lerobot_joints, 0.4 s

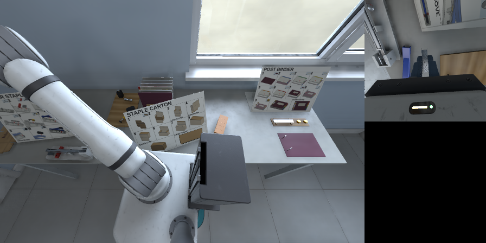R joints 30 41 105 0 34 -33, 519 -269 113, 0 0 -100, 5 -100 0, 12. Torso joints 556. Base. Head -85 58. Camera -70 81 793, 5 -53 -85, -100 -9 0
{"j1.pos": 30.4, "j2.pos": 41.3, "j3.pos": 104.7, "j4.pos": 0.0, "j5.pos": 33.8, "j6.pos": -33.4, "grip.pos": 11, "t1.pos": 556.1, "forward.pos": 0.0, "left.pos": 0.0, "turn_left.pos": 0.0, "pan.pos": -85.0, "tilt.pos": 57.9}

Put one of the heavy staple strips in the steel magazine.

{"j1.pos": 22.3, "j2.pos": 42.8, "j3.pos": 101.1, "j4.pos": 0.5, "j5.pos": 36.2, "j6.pos": -26.5, "grip.pos": 9, "t1.pos": 556.1, "forward.pos": -0.1, "left.pos": 0.0, "turn_left.pos": 0.0, "pan.pos": -84.9, "tilt.pos": 57.9}
